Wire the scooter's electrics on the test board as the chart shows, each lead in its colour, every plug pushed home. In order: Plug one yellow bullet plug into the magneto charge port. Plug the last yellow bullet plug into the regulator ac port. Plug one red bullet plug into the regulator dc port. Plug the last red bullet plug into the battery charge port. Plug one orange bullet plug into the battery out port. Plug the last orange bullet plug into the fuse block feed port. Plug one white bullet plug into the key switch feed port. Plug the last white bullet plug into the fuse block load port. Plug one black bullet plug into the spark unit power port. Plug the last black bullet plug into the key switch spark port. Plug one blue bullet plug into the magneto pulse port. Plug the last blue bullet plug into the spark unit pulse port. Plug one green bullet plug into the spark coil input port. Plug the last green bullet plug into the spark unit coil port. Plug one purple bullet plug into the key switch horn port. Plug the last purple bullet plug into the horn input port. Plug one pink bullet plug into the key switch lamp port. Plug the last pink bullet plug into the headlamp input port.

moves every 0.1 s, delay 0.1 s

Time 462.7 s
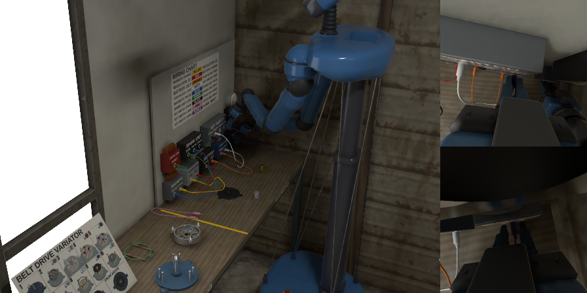C524 R527803938455587522544500590027e614745873 L511764903456587521543500590011e564727816

L497500502
L496499502
L495499502
L495500503
L494500503
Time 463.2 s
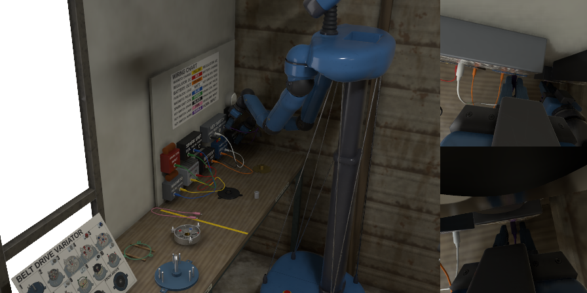C524 R527803937455587522544500590027e614745873 L511764903456587521543500590011e564727817

L494499503
L493499503
L493499504
L492500504
L493500504
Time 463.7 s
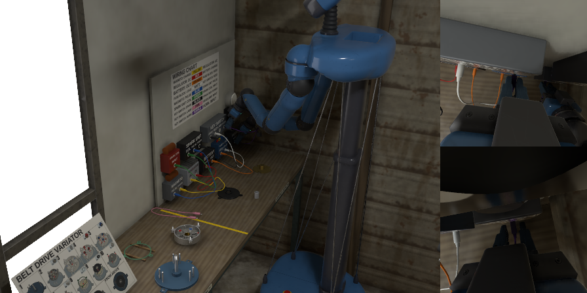C524 R527803937455587522544500590027e614745873 L511764904456587521543500590011e563726817

L493500503
L493499503
hold
L493499504
hold
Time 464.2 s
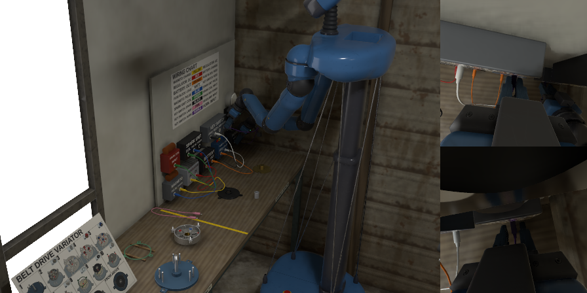C524 R527803937455587522544500590027e614745873 L510764904456587521543500590011e563726818

hold
L495499503
L496499502
L498499501
L499499500
L501499499
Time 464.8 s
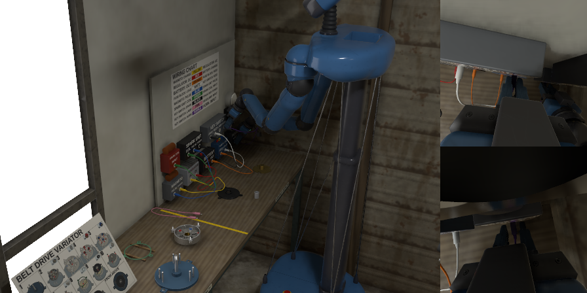C524 R526803938455587522544500590027e614745873 L510764904456587522543500590011e563726817

L502499498
hold
hold
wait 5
L501499499500500500500
hold
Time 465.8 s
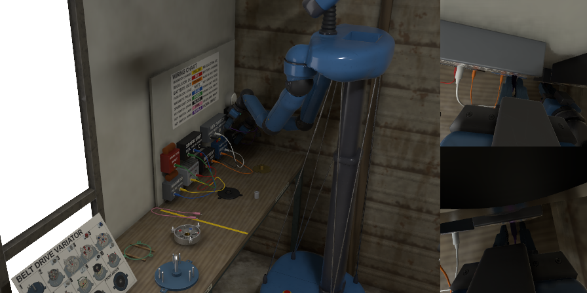C524 R526803938455587522544500590027e614745873 L510764904455586522543499590011e564727816

hold
hold
L501499499500500500515
hold
hold
hold
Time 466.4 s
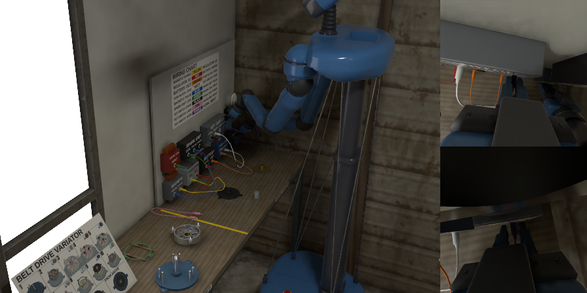C524 R526803938455587522544500590027e614745873 L510764904455586523543499590024e564727816

hold
hold
hold
hold
hold
R501498499 L506493497499500499500
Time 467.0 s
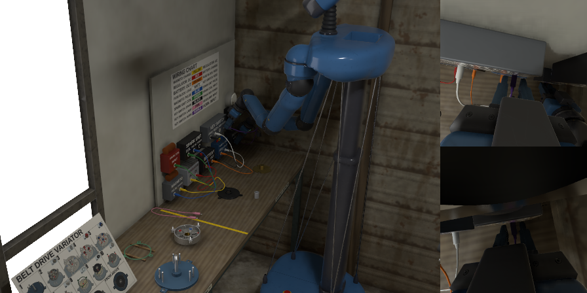C524 R526803938455587522544500590027e614745873 L510764904455586523543499590026e564727816

R503497498 L512485493
R504495497 L515479488
R505494497 L514475482500498500500
R505493497 L507475472499496500500
R505493496 L499477464499495500500
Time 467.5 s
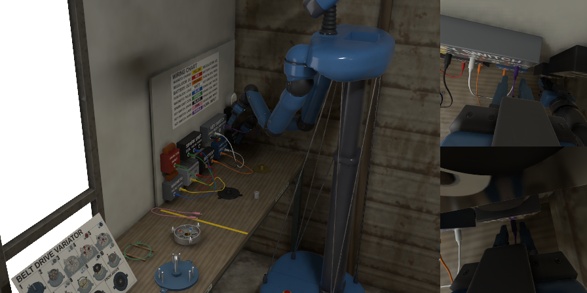C524 R528801937455587522544500590027e616746872 L517754897455587521542499591026e567731812

R504493497 L493481460499494500500
R504492498 L490485458499493500500
R504491498 L486491458500491499500
R504491498 L482497459501488499500
R504492499 L481500462503486498500
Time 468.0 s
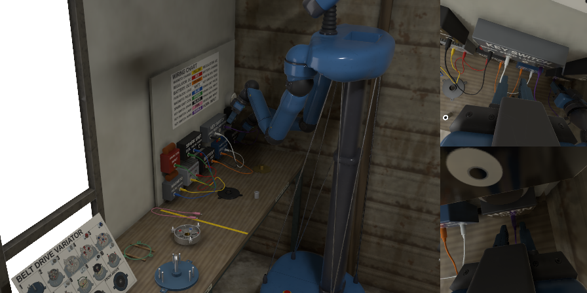C524 R531796935455587522544500590027e618746870 L512746875454587515529499596026e566737802

R503491500 L482502466505485498500
R503491499 L483503471507485498500
R503491499 L484502475508485498500
R503491500 L486502477508485498500
R503490501500499500500 L488503478508485498500
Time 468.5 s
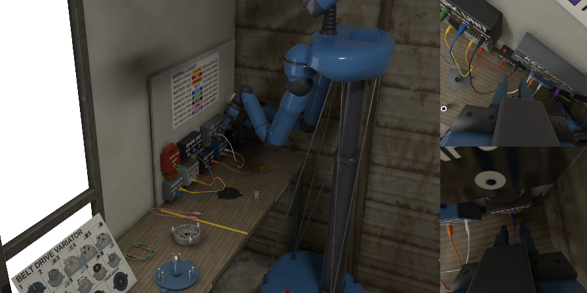C524 R533792935455587522544500590027e619746869 L502747858453587513501486599026e564740793

R503491501 L488502478508485499500
R503491500 L487501477509485500500
R503491500 L488500476508485500500
R503491500500499500500 L489499475508485500500
R503491501 L490499474508485499500
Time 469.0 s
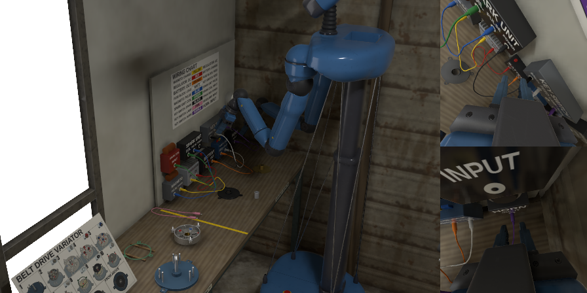C524 R534786935455587521543500590027e619747869 L496748845451586513473471592026e565743785

R502491501 L492499473508485499500
R502491501500499500500 L495499473508485499500
R503491501 L498498472509485499500
R503490501 L499498471509485500500
R502490500 L499498471509486500500
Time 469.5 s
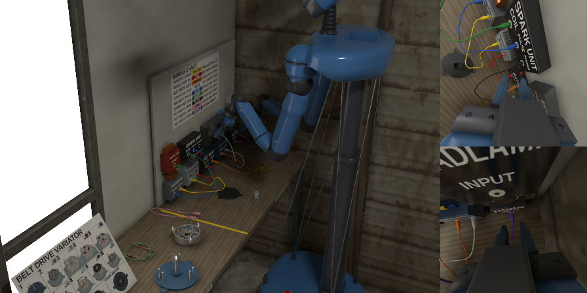C524 R536782936455587521541500591027e619746870 L493747830449585513448457574026e569746776

R502491500500499500500 L497498471508485499500
R502491501 L495499471507485499500
R501491501501499500500 L492500472506485499500
R501491501 L490500473505484498500
R501490501500499500500 L488502473504483497500
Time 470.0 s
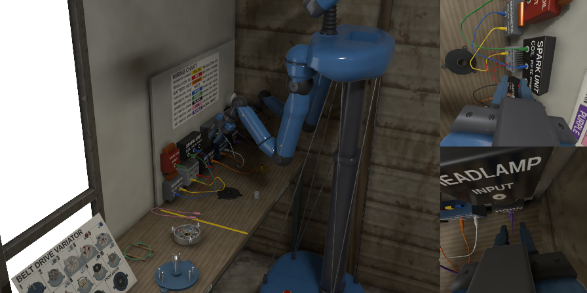C524 R537776936454586521540499592027e619746870 L490747814446584510429449549026e572747770

R501491500 L488504475504485497500
R501495500 L493503485502491498500
hold
hold
L501500501500500500500
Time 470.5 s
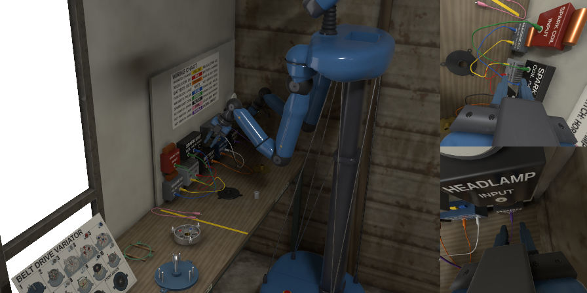C524 R537773936454587520539500592027e618746871 L486748805448585504420450533026e570747770

L500500500
R500499499 L499501498501499500500
R501496499 L494505489503493499500
R501492500500499500500 L489510480504487498500
R501491500 L487512476505484497500
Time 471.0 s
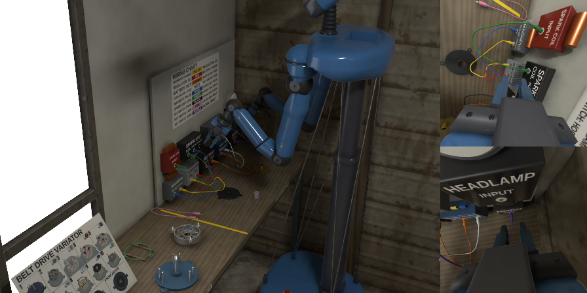C524 R537772936454587520539500592027e618746871 L484750802449586503417450526026e570747769

R501491500500499500500 L487512476505484497500
R501490500 L487511476504484497500
R501490500 L487510476504483497500
R501490499500499500500 L488510476504483497500
R500490499500499501500 L489509476504484498500
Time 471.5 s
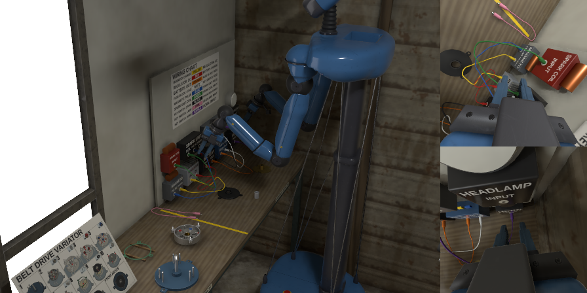C524 R538767936454587519538500593027e617746872 L477756789454589496411454494026e567746768

R500490499 L491508474504484498500
R501491499500499500500 L492507473504483498500
R500490499 L494505472504483499500
R500490499500499501500 L496505471503484499500
R501491499 L498505471503484499500
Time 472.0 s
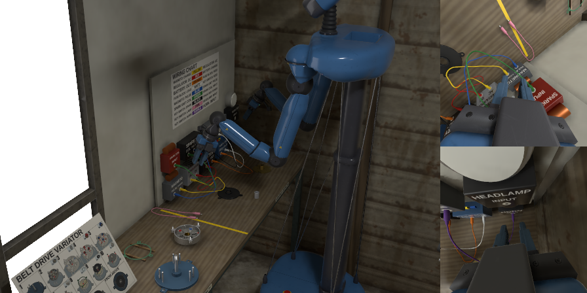C524 R538762935453586519536500593027e616746873 L473760774460591490417459462026e564746765

R501491499 L499505470504483499500
R500490499501499501500 L500506470504483499500
R500490498 L499507471504484498500
R500490498 L499509472504484498500
R499490499500499501500 L498512473504484498500
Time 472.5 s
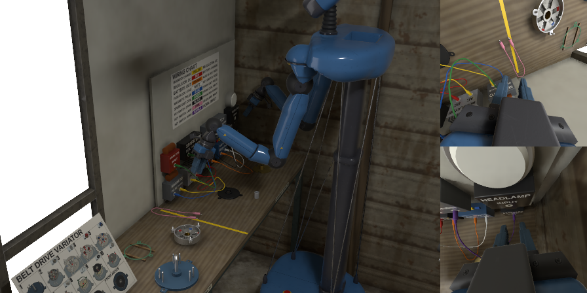C524 R538757935451585519535500594027e616745874 L472764757467593485432466435026e563745762

R499491499 L495516477504484496500
R499490499501499501500 L492521483504485493500
R499490498501499501500 L488527489503488490500
R500491498500499501500 L486532494502491487500
R500491498500499501500 L487533498502492486500
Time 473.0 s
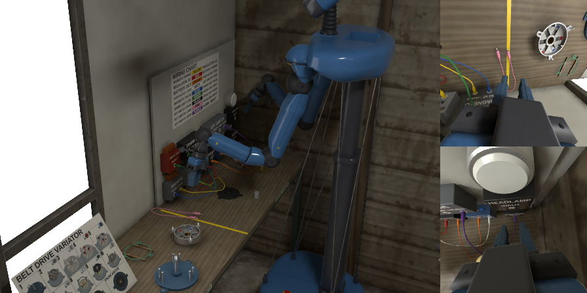C524 R538751934449584518533499594027e615745875 L468776747484598485449479417026e552742760

R499491498 L490530499501492486500
R499491498500499501500 L495526499500491486500
R500490498 L499522498500491486500
R500490498501499501500 L503520497500491486500
R499491498501499502500 L504517497500491486500
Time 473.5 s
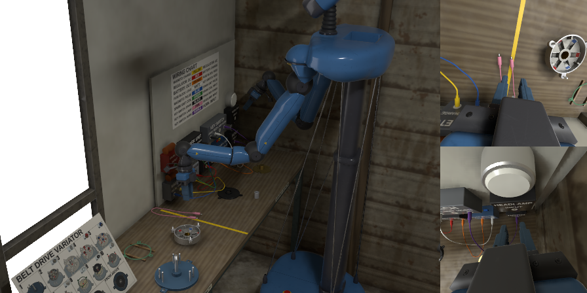C524 R537746933447583518532500595027e613744876 L465792746514598486460493409026e534733759

R499492498 L505513498500492488500
R499493499 L506509498499493490500
R499494499500499501500 L506506498499494492500
R500496499 L504503498499496494500
hold
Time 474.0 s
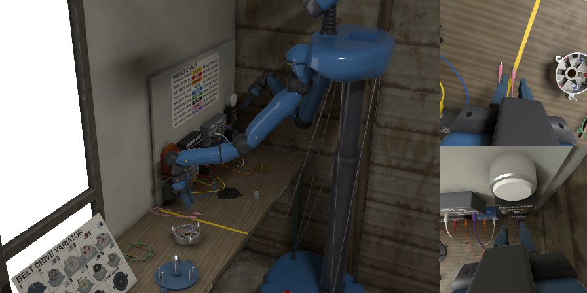C524 R537742932445582518530500595027e613744877 L467798745536593489472499404026e524725757

L501500499
R500499500
hold
hold
hold
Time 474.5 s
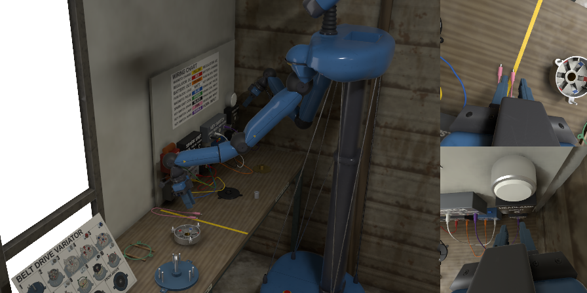C524 R537742932445582518530500595027e613744877 L468798745537592489473499404026e523725757

R500502500 L500502500
R501508500e500508500 L500508500e500508500
R501514500e499516500 L500514500e500516500
R500515500e499517501 L501515500e501518500
R499510500e499511501 L500510500e500511500
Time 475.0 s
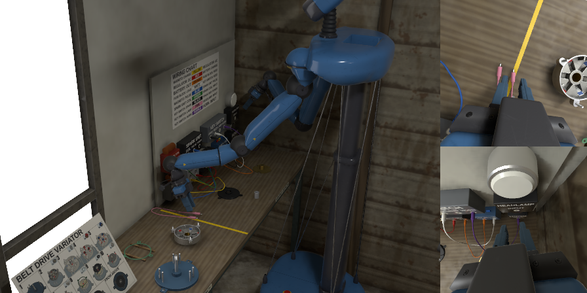C524 R537747932445582518530500595027e613749877 L468803745537592489473499404026e523730757

hold
hold
hold
hold
hold
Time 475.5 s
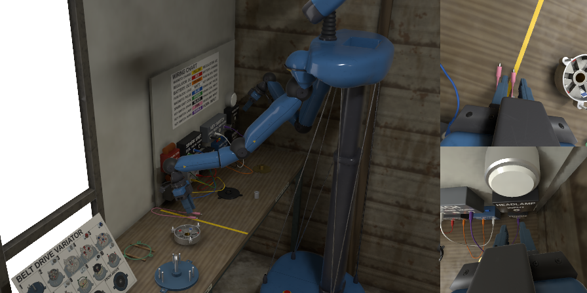C524 R537748932445582518530500595027e613750877 L468804745537592489473499404026e523731757

L500504500500498500500
L501509499501497500500
L502513499501497500500
L501515499500498500500
L501513500
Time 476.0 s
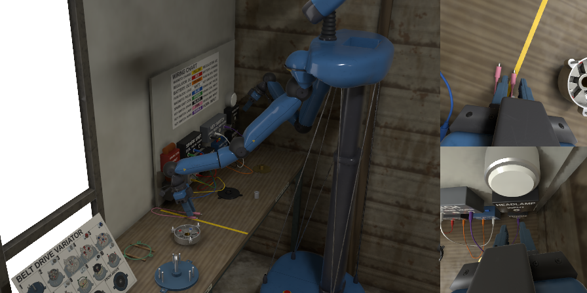C524 R537748932445582518530500595027e613750877 L468810744538592491477500403026e521729756

L501509500
hold
L500501500
L500500500
hold
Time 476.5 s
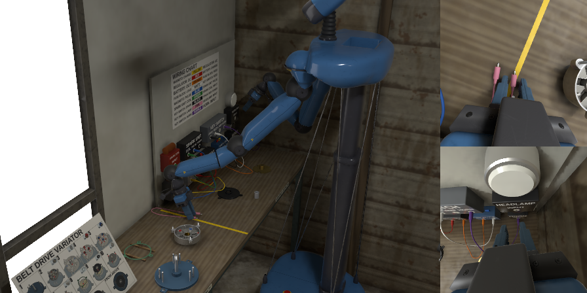C524 R537748932445582518530500595027e613750877 L469812744538592491477500403026e520728756

hold
L500500500
hold
L500501500
hold
L500501500
hold
L500501500
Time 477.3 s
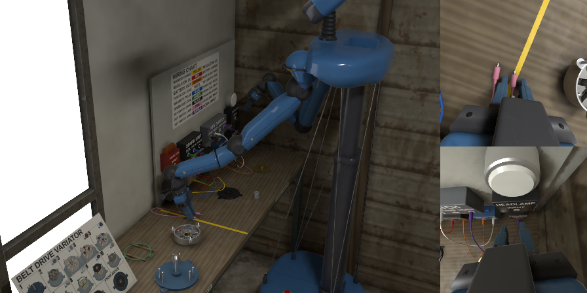C524 R537748932445582518530500595027e613750877 L469813744538592491477500403026e520727756

L500501500
L500501500
L500501500
L500500500
hold
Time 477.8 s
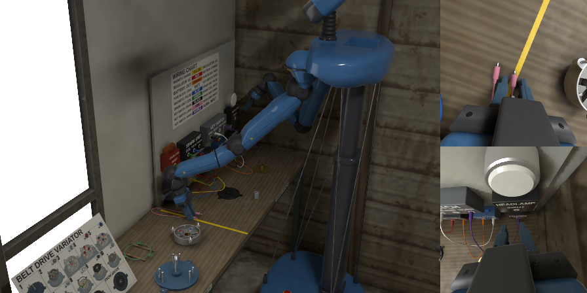C524 R537748932445582518530500595027e613750877 L468813744538592491477500403026e519727756

hold
hold
hold
hold
L500500500500500500474
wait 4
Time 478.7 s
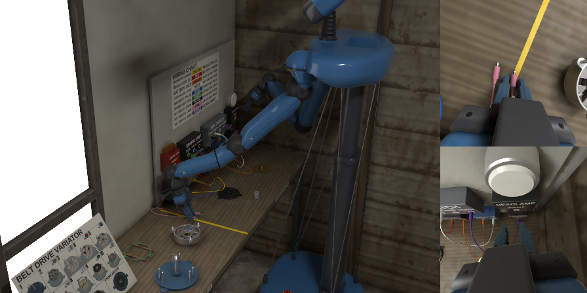C524 R537748932445582518530500595027e613750877 L468813744538592491477500403012e519727756

hold
hold
hold
L500491500
L500482500
L500473500
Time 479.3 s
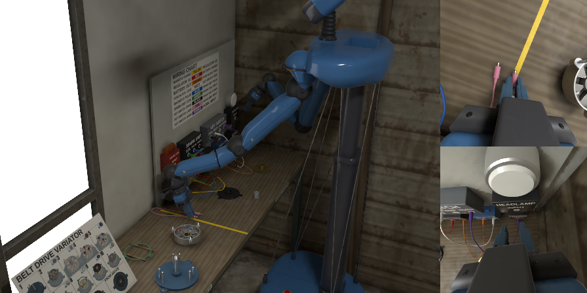C524 R536748932445582518530500595027e613750877 L468809745537592491477500403011e522729756

L499467499500501501500
L494471496501505505500
L491479492502509509500
L491486491502510511500
L491490491502511512500
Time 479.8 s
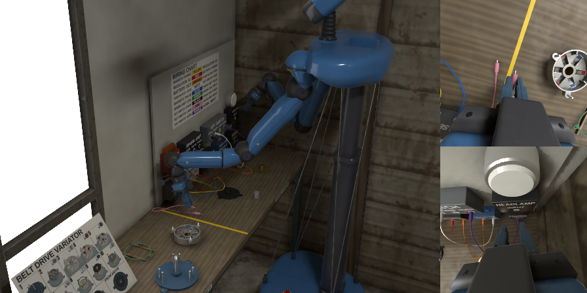C524 R537748932445582518530500595027e613750877 L465796742525596490466498406011e530736756

L491490491502512512500
L492489492502512511500
L494485494501512511500
L498480495500512511500
L502476494499511512500
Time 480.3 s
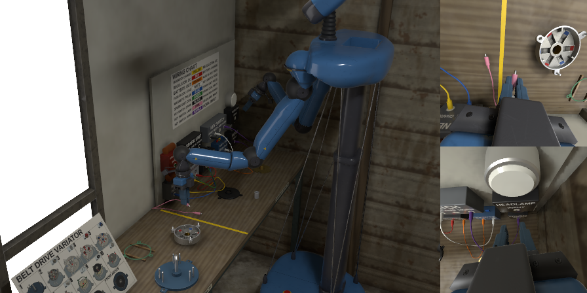C524 R537748932445582518530500595027e613750877 L461788738500599489446491416011e539742755

L505474493498511512500
L506473492497511512500
L505473492496511511500
L503475493495512509500
L500477494495513508500
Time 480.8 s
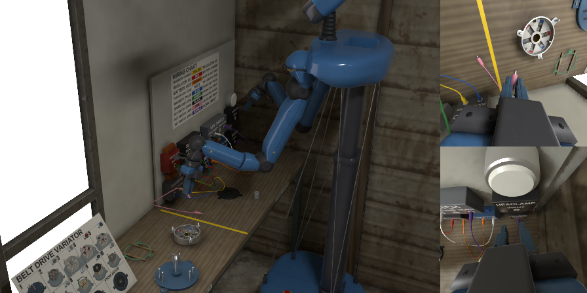C524 R537748932445582518530500595027e613750877 L464774734476596485433473431011e551748756

L498480495495514507500
L496482495495515505500
L496484495495515504500
L495485495496515505500
L496486495496516504500
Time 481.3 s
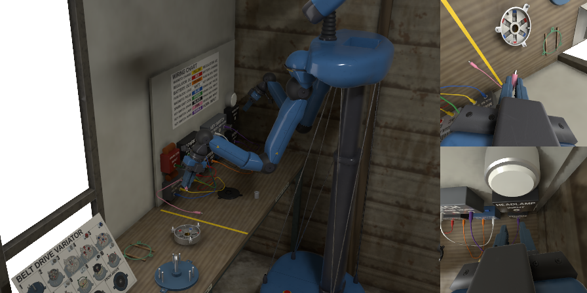C524 R537748932445582518530500595027e613750877 L462764731461591486420459455011e553748755

L496487496496516504500
L496487496496515504500
L497486496496515504500
L497485496496516504500
L498484496496515504500
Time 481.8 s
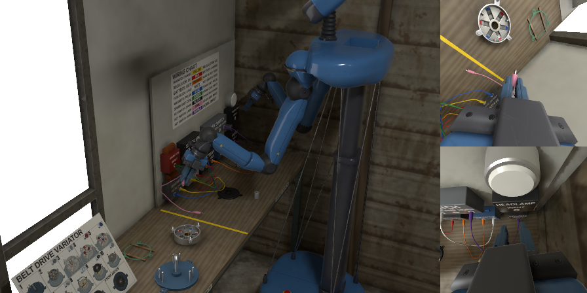C524 R537748932445582518530500595027e613750877 L460756729451587492414451485011e553748753

L499484496494514505500
L499483495493514505500
L500483496492513505500
L500483495491513506500
L500484495491513507500
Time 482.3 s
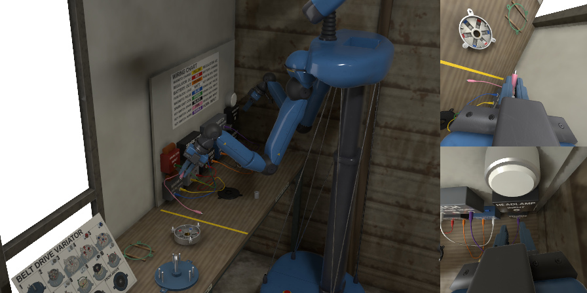C524 R537748932445582518530500595027e613750877 L459747727441581494419443515011e553748751

L500484496492511506500
L500490498495507503500
hold
hold
hold
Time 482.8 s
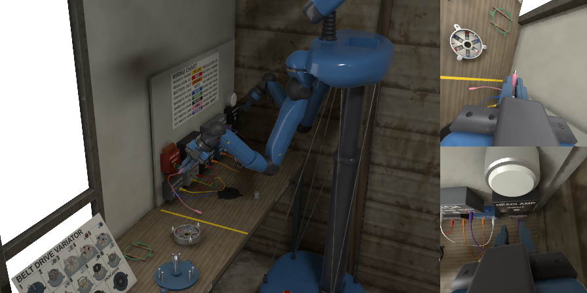C524 R537748932445582518530500595027e613750877 L459742725436577495425440528011e554748750

L500492501496505503500
L499485501492511505500
L499483501491513505500
L499484501491513504500
L498486501491513505500
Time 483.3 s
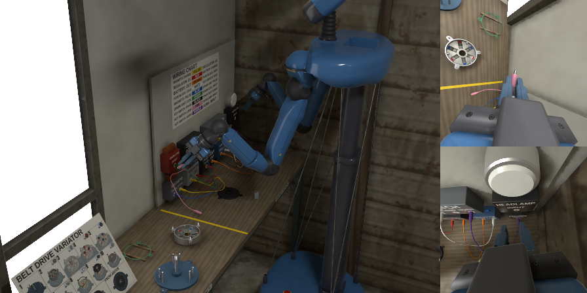C524 R537748932445582518530500595027e613750877 L459736726431572497436440549011e554748750

L498487501491513505500
L499487501490512505500
L499486501490512506500
L498486502491512506500
L498486501491512507500
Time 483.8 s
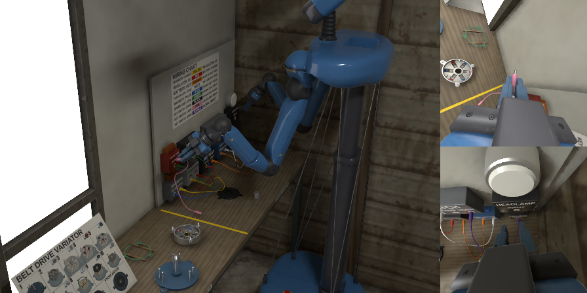C524 R537748932445582518530500595027e613750877 L458729727423564502457446573011e554748748

L499485501490512507500
L500485502490512507500
L500485502490511507500
L501486502489510506500
L502488501488509505500
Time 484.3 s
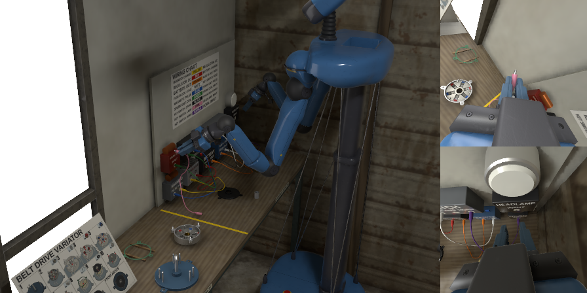C524 R537748932445582518530500595027e613750877 L458721728417555508481459589011e554748747

L502489501487508504500
L502489501486508505500
L502489501486508505500
L502489501487508505500
L502487501487508506500
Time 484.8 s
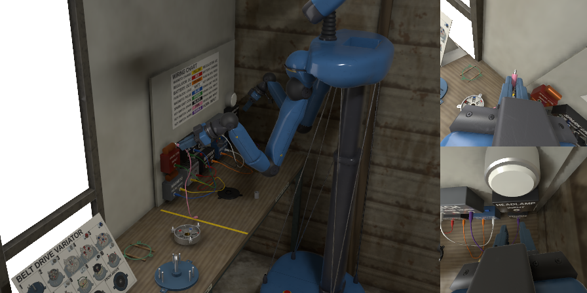C524 R537748932445582518530500595027e613750877 L459715728414550507499483598011e554748747

L503485502489509508500
L503483504491510509500
L502478505494512509500
L502472507497513510500
L499466509500512510500
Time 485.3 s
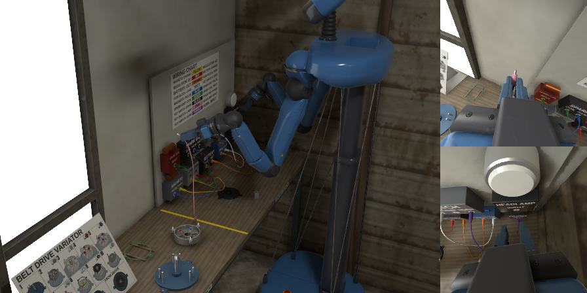C524 R537748932445582518530500595027e613750877 L460703731409536519520499598011e554747744

L496460511502512509500
L494457512503511508500
L493458513503509507500
L494462512503508506500
L495467510502507505500
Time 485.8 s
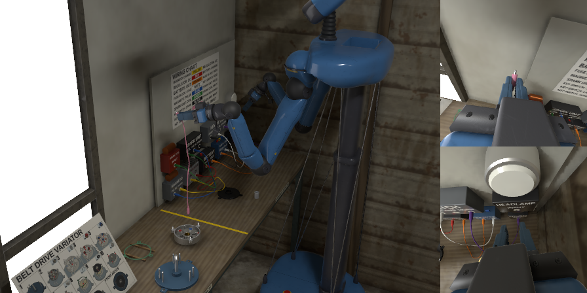C524 R537748932445582518530500595027e613750877 L457681737410522538539500592011e541739735

L497475507502505504500
L498483505502503503500
L499491502
L500497501
hold
